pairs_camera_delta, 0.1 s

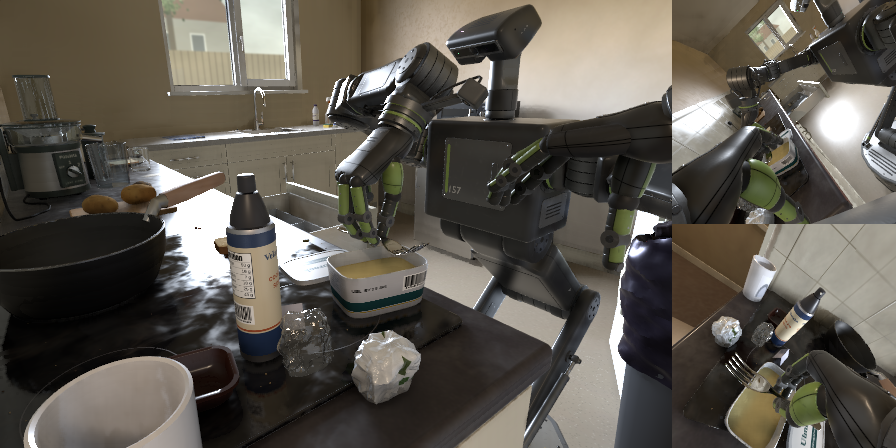R 52 12 528, 8 95 30, -88 21 -44, 2, tips 15 38 124, 24 54 125, 7 55 125, -11 42 56, -22 42 51. L 225 -1 399, -17 83 54, 47 54 -69, 96, tips 15 12 123, 21 -106 124, 4 -107 125, -13 -107 122, -28 -104 103. Camera 445, -2 -95 -31

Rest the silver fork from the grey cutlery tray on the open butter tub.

R: position x=+0 y=+4 z=+1 grip=-2 thumb thumb_x=+2 thumb_y=+14 thumb_z=-5 index index_x=-2 index_y=-7 index_z=-2 middle middle_x=-1 middle_y=-6 middle_z=-3 ring ring_x=+0 ring_y=+0 ring_z=+0 little little_x=+1 little_y=-1 little_z=+1 | L: position x=+0 y=+0 z=+0 thumb thumb_x=+0 thumb_y=+0 thumb_z=+0 index index_x=+0 index_y=-1 index_z=-1 middle middle_x=+0 middle_y=+0 middle_z=+0 ring ring_x=+0 ring_y=+0 ring_z=+0 little little_x=+0 little_y=-1 little_z=-1
